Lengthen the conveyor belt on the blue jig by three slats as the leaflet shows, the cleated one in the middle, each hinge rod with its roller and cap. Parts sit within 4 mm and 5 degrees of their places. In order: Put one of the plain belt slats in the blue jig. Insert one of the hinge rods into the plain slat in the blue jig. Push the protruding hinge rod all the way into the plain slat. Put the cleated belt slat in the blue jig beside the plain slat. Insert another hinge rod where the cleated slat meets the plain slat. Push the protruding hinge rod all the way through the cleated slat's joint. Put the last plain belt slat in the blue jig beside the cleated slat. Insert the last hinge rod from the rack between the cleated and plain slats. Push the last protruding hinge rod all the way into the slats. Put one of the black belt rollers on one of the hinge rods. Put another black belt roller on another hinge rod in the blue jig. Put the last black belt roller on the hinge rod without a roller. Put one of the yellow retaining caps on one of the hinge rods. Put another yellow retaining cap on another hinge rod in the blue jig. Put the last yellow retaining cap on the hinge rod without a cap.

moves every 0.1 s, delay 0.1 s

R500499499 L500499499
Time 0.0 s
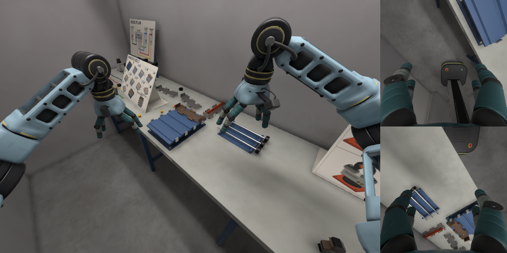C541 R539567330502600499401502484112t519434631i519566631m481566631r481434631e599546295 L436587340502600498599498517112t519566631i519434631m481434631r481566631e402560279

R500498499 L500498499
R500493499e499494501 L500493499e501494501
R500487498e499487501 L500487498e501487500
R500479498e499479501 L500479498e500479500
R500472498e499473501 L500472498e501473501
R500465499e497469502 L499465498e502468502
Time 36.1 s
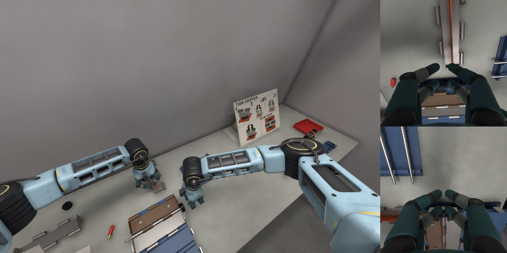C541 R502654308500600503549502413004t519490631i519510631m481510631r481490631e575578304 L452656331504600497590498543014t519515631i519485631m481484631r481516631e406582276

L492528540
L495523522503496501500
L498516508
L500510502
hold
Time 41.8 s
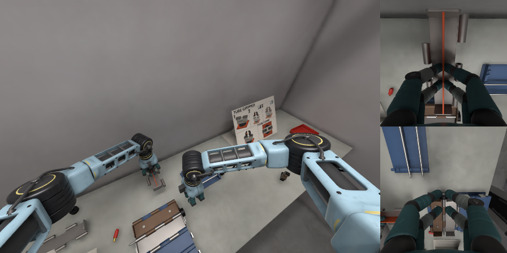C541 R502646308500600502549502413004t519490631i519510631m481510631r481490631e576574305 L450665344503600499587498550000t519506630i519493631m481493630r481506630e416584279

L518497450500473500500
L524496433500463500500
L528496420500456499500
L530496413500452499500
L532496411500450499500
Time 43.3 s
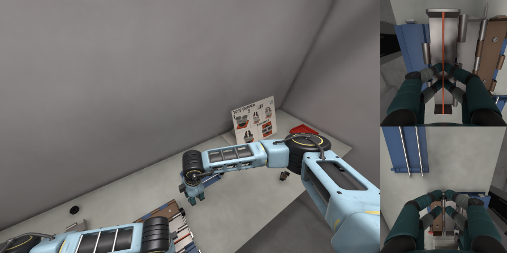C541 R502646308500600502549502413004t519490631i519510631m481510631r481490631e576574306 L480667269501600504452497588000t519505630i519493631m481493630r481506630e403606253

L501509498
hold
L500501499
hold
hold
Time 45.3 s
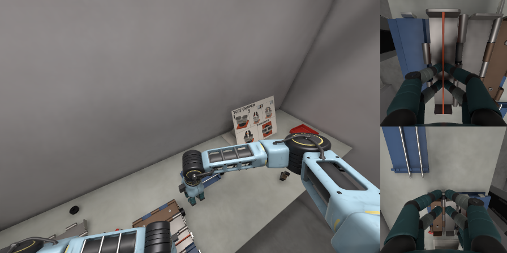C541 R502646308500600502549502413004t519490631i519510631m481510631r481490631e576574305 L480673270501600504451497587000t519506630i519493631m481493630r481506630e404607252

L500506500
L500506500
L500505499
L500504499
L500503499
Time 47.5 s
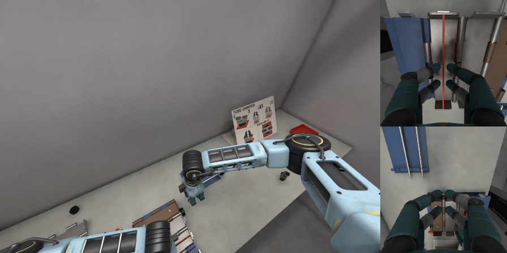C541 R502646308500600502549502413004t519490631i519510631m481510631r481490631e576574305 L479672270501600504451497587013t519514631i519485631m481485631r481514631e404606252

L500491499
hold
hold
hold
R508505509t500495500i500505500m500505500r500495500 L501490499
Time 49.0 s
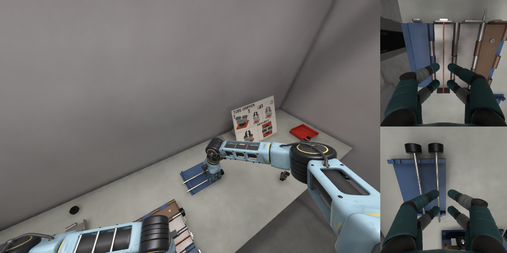C541 R529671346500600501549501413014t519485631i519515631m481515631r481485631e580581301 L480662270501600504451497587014t519515631i519485631m481485631r481514631e403605253

R514525516
R506516506
R502510501
hold
hold
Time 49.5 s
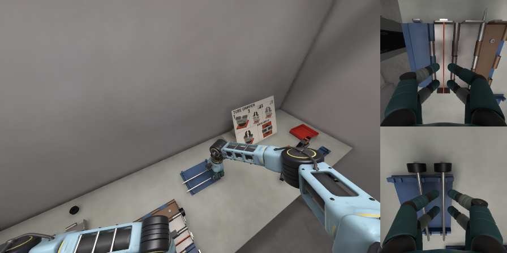C541 R533678350500600502549502413014t519485631i519515631m481515631r481485631e576584301 L480662270501600504451497587014t519515631i519485631m481485631r481514631e403605254

hold
hold
R499506499
R499512498
R499516498
R499517498
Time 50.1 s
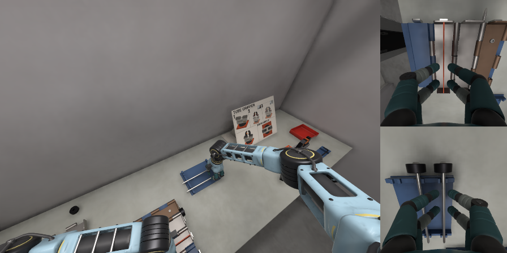C541 R532680350500600502549502413014t519485631i519515631m481515631r481485631e575586301 L480662270501600504451497587014t519515631i519485631m481485631r481514631e403605254

R500513499
R500510499t500505500i500495500m500495500r500506500
R500506499
R500504499t500505500i500495500m500495500r500506500
R500502499t500505500i500495500m500495500r500506500
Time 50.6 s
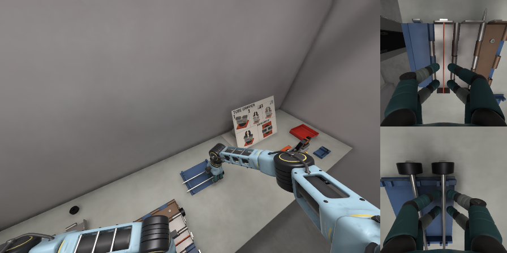C541 R532685350500600502549502413007t519489631i519512631m481512631r481489632e572588300 L480662270501600504451497587014t519515631i519485631m481485631r481514631e403605254

Rt500501500i500499500m500499500r500502499
Rt500505497i500492496m500491496r500509495
Rt500509495i500484492m500484492r500516492
Rt500513493i500480489m500479489r500521489
Rt500512494i500481490m500480490
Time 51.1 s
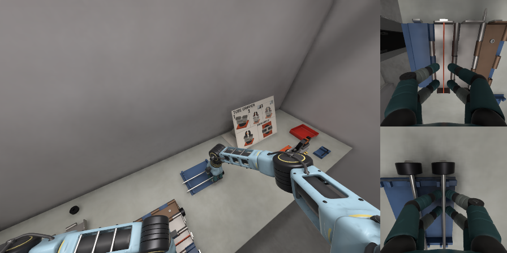C541 R532686350500600502549502413002t519491630i519509631m481509631r481491631e572588300 L480662270501600504451497587014t519515631i519485631m481485631r481514631e403605254

Rm500481490
Rt500511495
R500497499 L498499499
R501488498 L490494498
R501478495 L479489497
R504471481 L467483494
R508471463 L461480493
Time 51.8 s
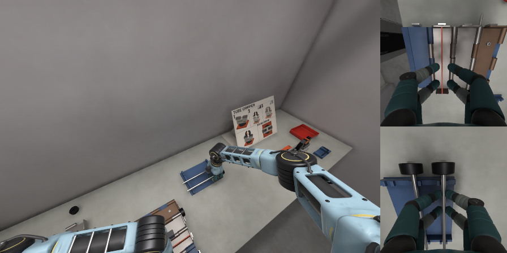C541 R533681349500600503549502413002t519491630i519509631m481509631r481491631e576586300 L475659269501600504451497587014t519515631i519485631m481485631r481514631e399602251

R511478446 L465481492
R514487435500500500500e545485484 L473485493
R515494429e541489481
R515498428e536492480 L492496498
R511500432499500500500e528496482
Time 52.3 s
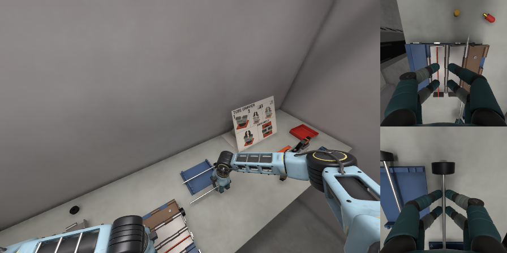C541 R538676327500600504549503413002t519491630i519509631m481509631r481491631e594580295 L465654268501600504451497587014t519515631i519485631m481485631r481514631e390596247

R505502441
R498502457
R493503472
R492502485
hold
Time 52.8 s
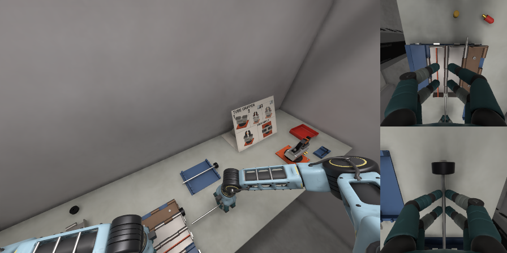C541 R538677311500600503549503413002t519491630i519509631m481509631r481491631e598580291 L465654268501600504451497587014t519515631i519485631m481485631r481514631e389596247

R496500496
hold
hold
hold
R500499499
hold
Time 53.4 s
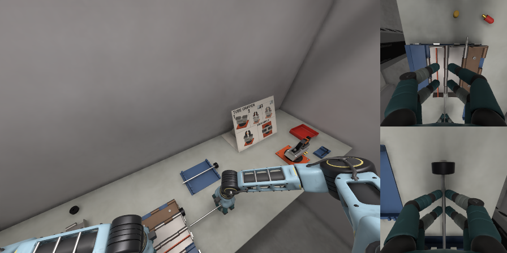C541 R537677310500600503549502413002t519491630i519509631m481509631r481491631e598581291 L465654268501600504451497587014t519515631i519485631m481485631r481514631e390596247

hold
hold
hold
L499500498
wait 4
R499499499500500499500
R497499499
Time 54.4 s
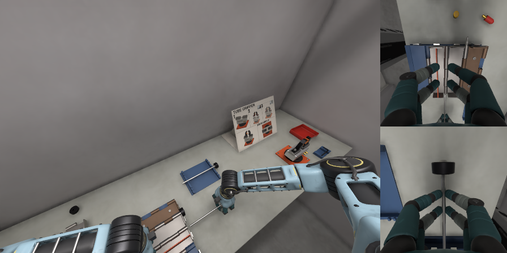C541 R537677310500600503549502413002t519491630i519509631m481509631r481491631e598581291 L464654268501600504451497587014t519515631i519485631m481485631r481514631e389596246

R494499498
R493499496
R493499495
R493498495
R493498495
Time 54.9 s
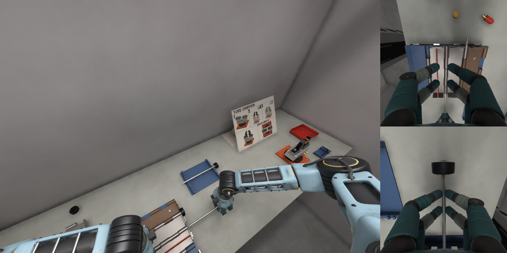C541 R535677309501600503549502413002t519491630i519509631m481509631r481491631e596582292 L465654268501600504451497587014t519515631i519485631m481485631r481514631e389596246

R493499495
R493499494
R493499495
R494499496
hold
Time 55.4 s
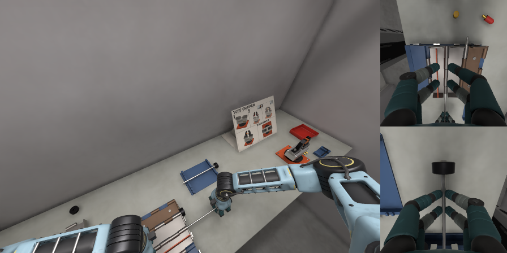C541 R532677308501600503549502413002t519491630i519509631m481509631r481491631e595583293 L465654268501600504451497587014t519515631i519485631m481485631r481514631e389596246

hold
hold
hold
R492499494
R483500489
R471500482
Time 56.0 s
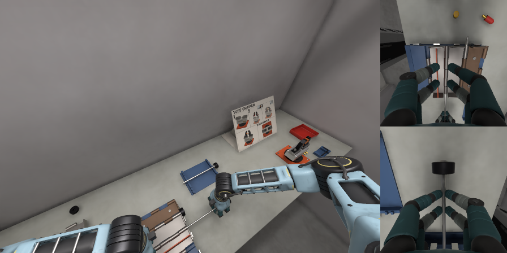C541 R530677307501600503549502413002t519491630i519509631m481509631r481491631e593583293 L464654268501600504451497587014t519515631i519485631m481485631r481514631e389596246

R462500477
R455499474
R453500472
R453499472e462515509
R456499473
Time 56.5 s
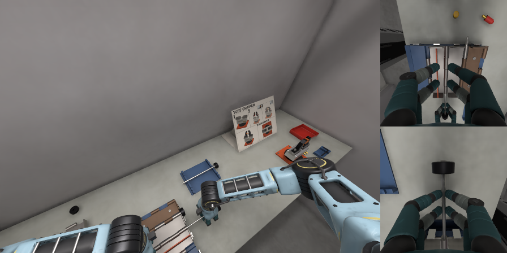C541 R514678298501600503549502413002t519491630i519509631m481509631r481491631e582590296 L465654268501600504451497587014t519515631i519485631m481485631r481514631e389596246

R464499478
R473500484t500508497i500485493m500485493r500515493
R484499490t500503499i500495498m500495498r500505498
Rt500499500i500501500m500501500r500499500
R497498497t500497500i500503500m500503500r500497500
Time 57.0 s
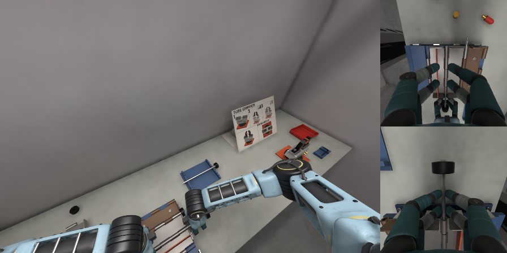C541 R504677292501600503549502413004t519490631i519511631m481510631r481490631e573593298 L465654268501600504451497587014t519515631i519485631m481485631r481514631e390596246

R500495499t500495500i500505500m500505500r500495500
R503484501t500493500i500507500m500507500r500492500
R510473504500500501500t500502501i500498500m500498500r500501500
R529472515t500504499i500493498m500493498r500508498
R549478527t500503500i500496500m500496500r500505500
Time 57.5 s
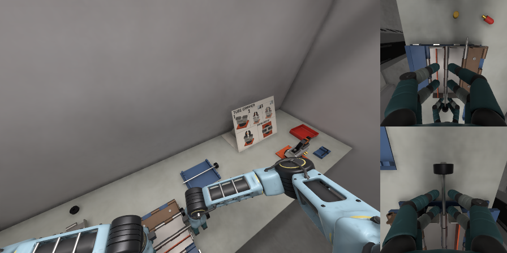C541 R506671293500600503549502413008t519488631i519512631m481512631r481488631e578590298 L465654268501600504451497587014t519515631i519485631m481485631r481514631e390596246

R559487533t500503499i500496499m500496499r500505498
R558493532t500507497i500490496m500490496r500510495
R546497524t500501499i500498499m500498499r500503499
R533499516t500503498i500493497m500493497r500507497
R519500509t500498501i500501501m500500501r500499501
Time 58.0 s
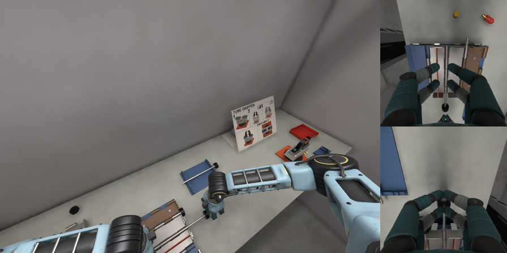C541 R525668304500600503549502413000t519491629i519506629m481507629r481494629e593582294 L464654268501600504451497587014t519515631i519485631m481485631r481514631e389596246

Rt500503500i500495499m500494498r500505498
Rt500507497i500489495m500488494r500511494
Rt500508497m500487494r500512494
Rt500497502i500506502m500504502r500495502
Rt500497502
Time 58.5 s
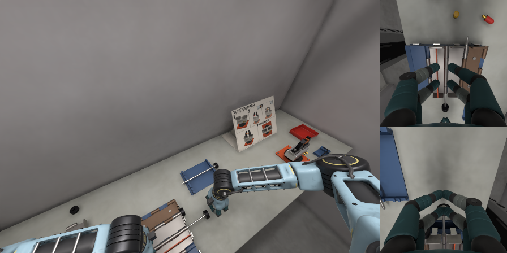C541 R528668306500600503549502413000t519492630i519505629m481506629r481494629e595581293 L465654268501600504451497587014t519515631i519485631m481485631r481514631e389596246

R500501499r500496502
R500511499e495502503
R498521498
R490526493
R480524488
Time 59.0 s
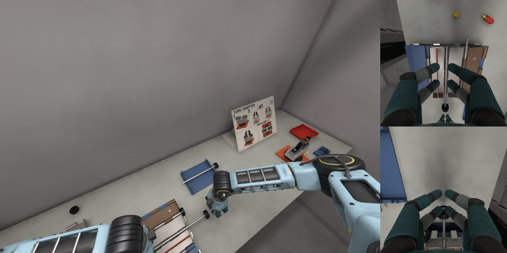C541 R527673305500600502549502413004t519490631i519510631m481510631r481490631e593582294 L465654268501600504451497587014t519515631i519485631m481485631r481514631e389596247

R469516482
R462508478
R459503477
R460502477
R466501480
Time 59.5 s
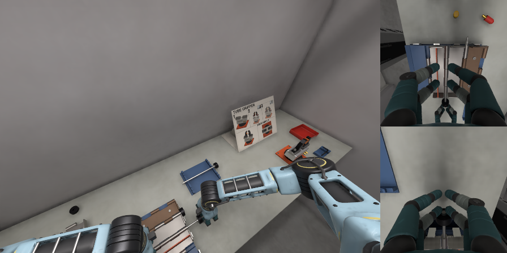C541 R514677298500600503549502413004t519490631i519510631m481511631r481490631e582589296 L465654268501600504451497587014t519515631i519485631m481485631r481514631e389596247

R472500483
R479499487
R486499491
R492500494
hold
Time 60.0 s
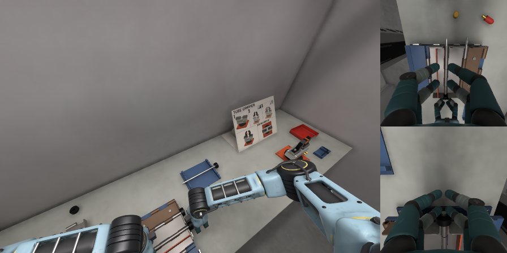C541 R506677293500600503549502413004t519490631i519510631m481511631r481490631e576593297 L465654268501600504451497587014t519515631i519485631m481485631r481514631e390596246

hold
hold
Rm500499499
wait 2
R506490502 L497499512500493500500t500501500r500501500
R511480505500498501500t500495500i500505500m500505500r500495500 L492500528500484500500
R513471506500484504500m500506500e521476506 L483500549500470500500
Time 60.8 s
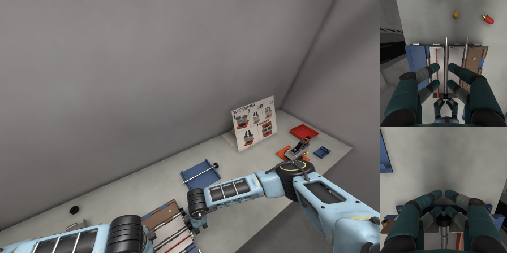C541 R506676294500600503549502413004t519490631i519510631m481510631r481489631e577592297 L464654270501600504448497586014t519515631i519485631m481485631r481515631e390595247

R511468505500468507500t500496500m500505500 L474501565500459500500
R507472502501453509500 L462501573500452500500
R504477500502444511500 L453502574500448500500e495489505
R502482499504441512500 L444507570500448500500
R501485499505441512500 L440515564501449500500
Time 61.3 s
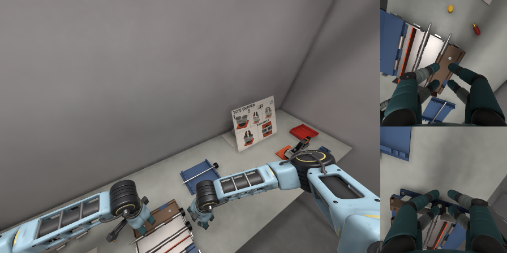C541 R509666295489599501583510446014t519485631i519515631m481516631r481485631e586582299 L451655294499600502411498546015t519516631i519485631m481485631r481515631e388593249

R501488499506447512500 L438528555501454500500
R501490499506454510500 L440540546501459500500
R501492498506465508500 L447546534501467501500
R501494499505475506500 L455546524501474501500
L466538516501481501500
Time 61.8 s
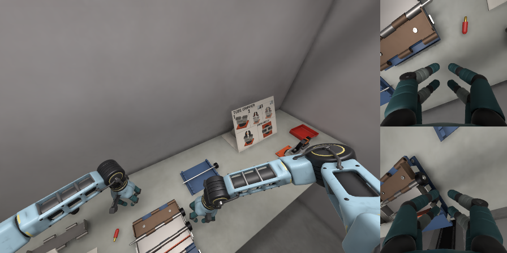C541 R510662295476597497597524506014t519485631i519515631m481516631r481485631e591576298 L428667314498600500400498491015t519516631i519485631m481485631r481515631e390594249

R500498499501493502500 L477528509501487501500
L487517504
hold
hold
hold
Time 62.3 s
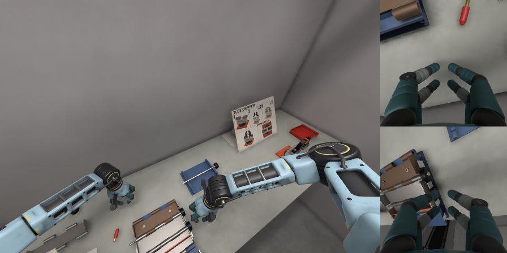C541 R510662295474596497595527516014t519485631i519515631m481516631r481485631e591576298 L420676318497600501403498477015t519516631i519485631m481485631r481515631e392596250

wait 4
L501499499
hold
hold
B501501504
B504503516
B509506534
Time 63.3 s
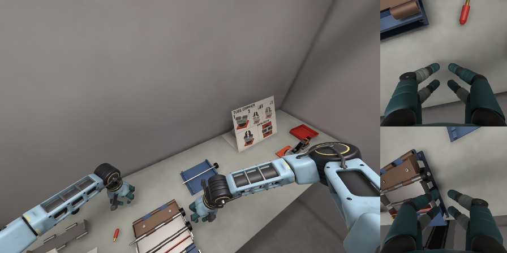C541 R509662295473596497595527515014t519485631i519515631m481516631r481485631e590576299 L420676318497600501403497477015t519516631i519485631m481485631r481515631e391596249

B514510551
B517513563
R497500500 B518514569
B518514569
B517513564
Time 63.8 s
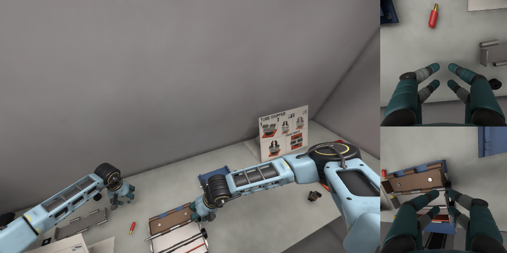C541 R510662295474596496595527515014t519485631i519515631m481516631r481485631e589576300 L421677317497600501403497477015t519516631i519485631m481485631r481515631e390596247

B514511553
B510507538
B505504520
hold
hold
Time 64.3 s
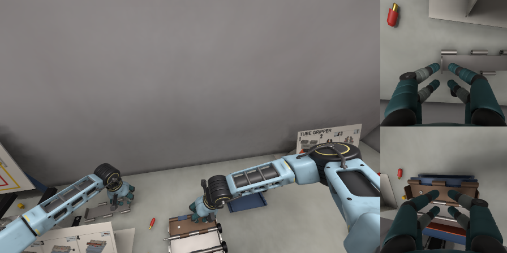C541 R510662295474596496595526515014t519485631i519515631m481516631r481485631e593576297 L421677317497600501403498477015t519516631i519485631m481485631r481515631e392596249

hold
hold
hold
hold
hold
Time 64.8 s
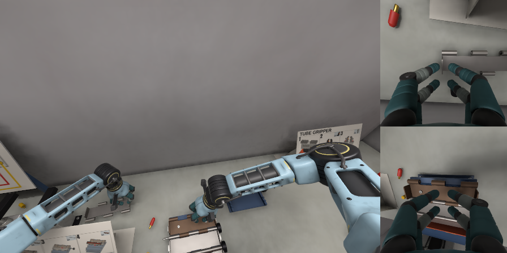C541 R510662295474596496595527515014t519485631i519515631m481516631r481485631e591576298 L421677318497600501403497477015t519516631i519485631m481485631r481515631e392596250

hold
hold
L501499499e498494505
Le494485511
Le492476516
